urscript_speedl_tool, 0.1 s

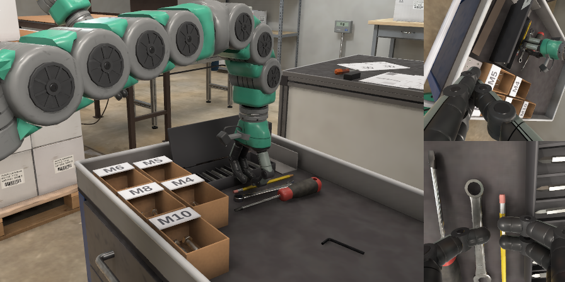R 86 400 870, 0 100 0, -54 0 84, 8, tips 0 -13 129, 12 12 130, -12 12 131. L -199 203 983, 57 80 -18, 69 -59 -41, 0, tips 0 -23 143, 12 -26 158, -12 -24 158. Camera 1224, 0 33 94, 100 0 0

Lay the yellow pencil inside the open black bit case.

speedl(in_tool([0.004, 0.057, -0.003, 0.00, 0.00, 0.00]), a=5) # right
rq_move(227) # right
set_thumb([0.000, 0.000, 0.000]) # right
set_index([0.000, 0.010, 0.000]) # right
set_middle([0.000, 0.010, 0.000]) # right
speedl(in_tool([0.000, 0.000, 0.000, 0.00, 0.00, 0.00]), a=5) # left
rq_move(255) # left
set_thumb([0.000, 0.000, 0.000]) # left
set_index([0.000, 0.000, 0.000]) # left
set_middle([0.000, 0.000, 0.000]) # left
